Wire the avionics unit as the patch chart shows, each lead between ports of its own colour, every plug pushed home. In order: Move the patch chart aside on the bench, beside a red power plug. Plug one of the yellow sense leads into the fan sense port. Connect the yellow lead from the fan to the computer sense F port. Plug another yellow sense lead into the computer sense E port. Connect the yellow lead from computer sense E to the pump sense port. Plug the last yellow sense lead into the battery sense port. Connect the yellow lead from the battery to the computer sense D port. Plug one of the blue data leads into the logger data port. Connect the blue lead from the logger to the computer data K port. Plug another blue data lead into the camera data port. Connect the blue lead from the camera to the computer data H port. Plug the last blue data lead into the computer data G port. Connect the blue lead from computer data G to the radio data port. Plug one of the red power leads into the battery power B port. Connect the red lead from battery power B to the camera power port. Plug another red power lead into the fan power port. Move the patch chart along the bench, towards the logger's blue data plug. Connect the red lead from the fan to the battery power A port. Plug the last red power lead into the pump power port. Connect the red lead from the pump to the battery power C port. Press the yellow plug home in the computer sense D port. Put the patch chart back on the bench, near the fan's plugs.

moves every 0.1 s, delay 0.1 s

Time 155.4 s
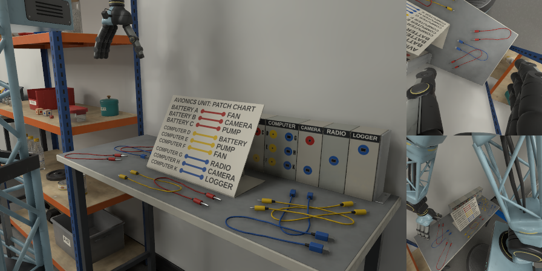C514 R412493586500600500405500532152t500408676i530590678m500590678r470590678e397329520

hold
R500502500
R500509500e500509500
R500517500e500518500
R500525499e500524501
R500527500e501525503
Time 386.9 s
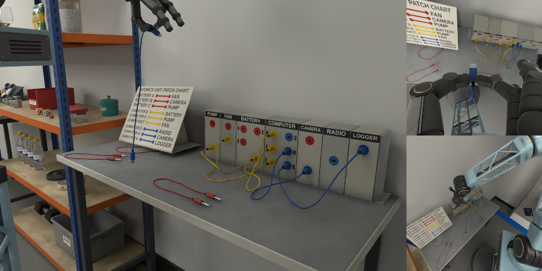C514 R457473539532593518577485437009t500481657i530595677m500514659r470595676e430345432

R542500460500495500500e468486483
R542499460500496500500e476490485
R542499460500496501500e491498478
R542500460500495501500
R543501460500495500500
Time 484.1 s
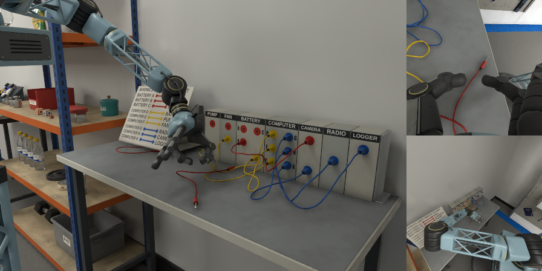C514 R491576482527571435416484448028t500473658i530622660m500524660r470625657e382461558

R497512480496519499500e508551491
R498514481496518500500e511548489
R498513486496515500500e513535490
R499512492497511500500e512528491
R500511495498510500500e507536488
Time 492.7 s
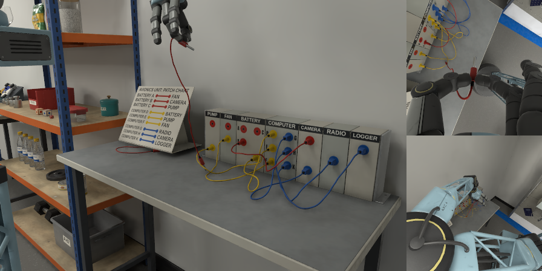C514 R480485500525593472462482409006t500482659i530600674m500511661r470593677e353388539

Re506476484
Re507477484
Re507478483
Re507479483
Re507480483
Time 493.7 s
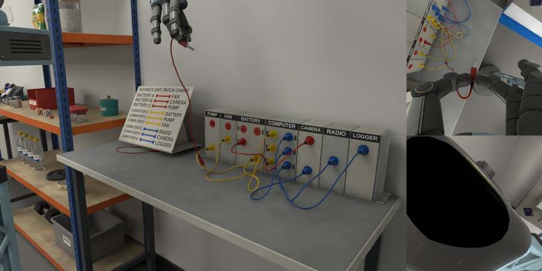C514 R480485499525593472462483409006t500482659i530596676m500511661r470594677e361366522

Re509485484
Re509486484
Re510486484
Re510486484
Re510487485
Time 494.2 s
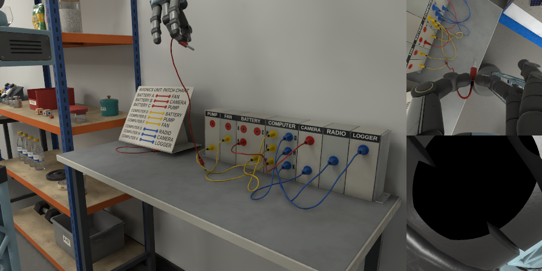C514 R480485499525593472462483409006t500482659i530596676m500511661r470594677e365358514

Re510488485
Re510489485
Re510490484
Re510490485
Re510490485
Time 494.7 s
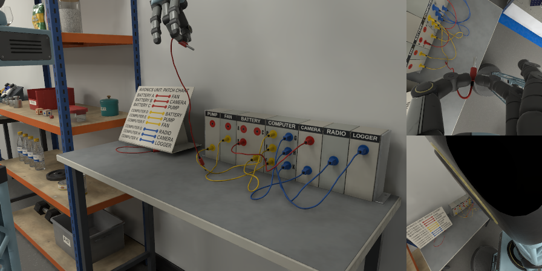C514 R480485499525593472462482409006t500482659i530596676m500511661r470594677e370352506

Re510491485
Re510492486
Re510491486
Re510492486
R496497508500496500500
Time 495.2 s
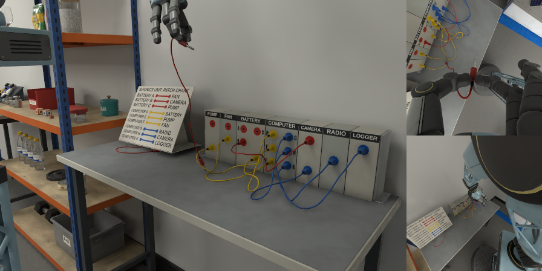C514 R480485499525593472462482409006t500482659i530596676m500511661r470594677e375347499

R488491520501490500500e492490483
R480487531501485500500e485488479
R476486536501482500500e484488478
R477488539500480500500t500512493m500480485e485490480
R477490541500480500500t500514491m500477482
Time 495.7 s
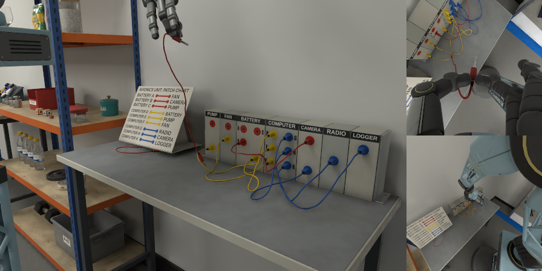C514 R473480510530593478480483403006t500482659i530596676m500511661r470594677e371342490

R477493541501480500500t500516490m500474480
R477496542501480500500t500518488m500471477
R478499542501481500500t500520487i500499501m500469474
R479501543501481500500t500521486m500468473
R479502543501480501500
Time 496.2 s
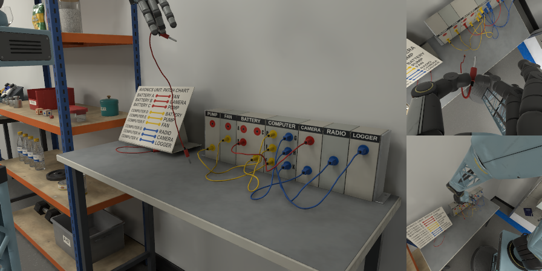C514 R462477532536593490515483403006t500482659i530595676m500511661r470594677e366340484

R479503542501480501500e505499499
R481506542501480501500e507501503
R484510543502480500500e507504509
R491518539502480500500
R500528531502481501500
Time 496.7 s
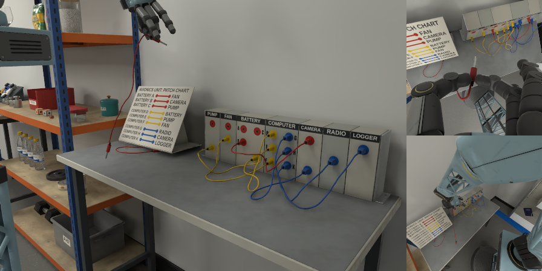C514 R452480555537593504548484414005t500482659i530595677m500511661r470594677e367341487

R511532518501483501500
R518530505501486501500
R520526496502488501500e528507509
R524527489502491501500e531508508
R530532484e537511510
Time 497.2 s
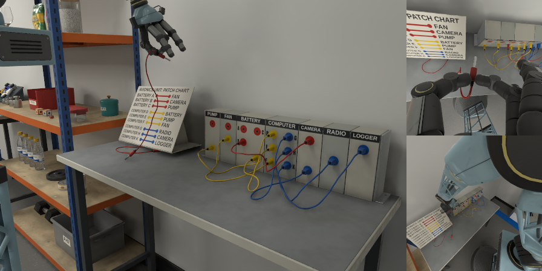C514 R456495564533593515571485431005t500482659i530595677m500511661r470594677e378346496

R536537480e543513511
R537537478
R536537477
R535538477502501500500
R536539479503501499500
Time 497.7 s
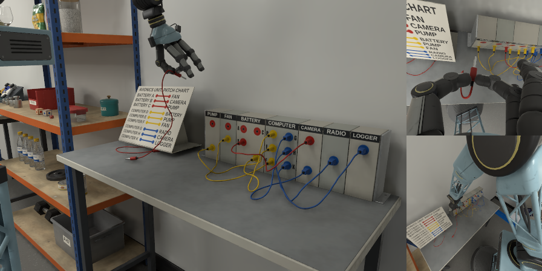C514 R473513555532593516574486434005t500482659i530595677m500511661r470594677e398353502

R536540479506500496500
R535542480510499493500
R534543480512499491500e558531497
R534543482513499489500
R531544485514498488500
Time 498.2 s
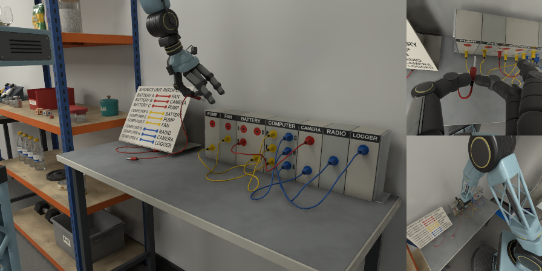C514 R491534545539588527573488433005t500482660i530595677m500510660r470594677e426366502

R529543488515498488500
R526541491515498488500
R523537495513499489500
R516532501510499491500
R510524504507500494500
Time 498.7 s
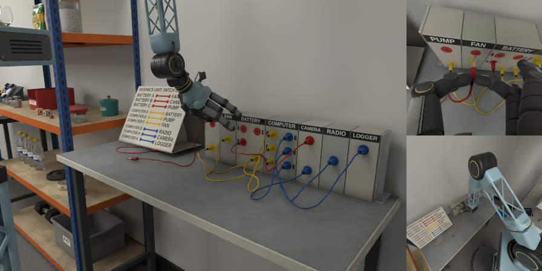C514 R506555540554570547573489433005t500482660i530595677m500510660r470594677e451391504

R505513503504500497500
Rt500520486i500499500m500471477r500499500
Rt500517488i500496501m500475482r500496502
Rt500513491i500494502m500480486r500493503
Rt500511493i500496501m500484490r500496501
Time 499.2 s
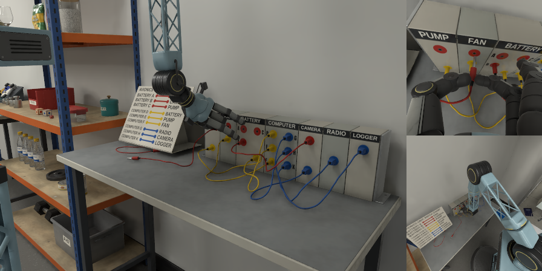C514 R508561542557564551573489432005t500482660i530593677m500511660r470593677e456401506

Ri500501500r500501499
Ri500503499r500504498
hold
R501501501500499500500i500502499r500503499
R504503502500497500500
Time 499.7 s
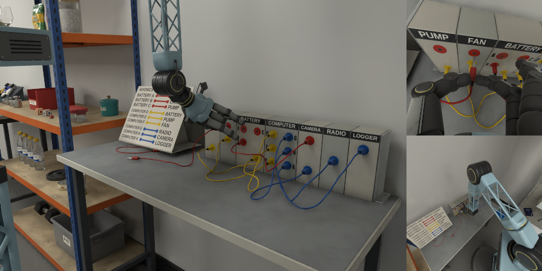C514 R509561542557564551573489432005t500482660i530592677m500511661r470591677e456401506

R506503503500497500500
R505502503500498500500
R503500503
R502500503
R503500504
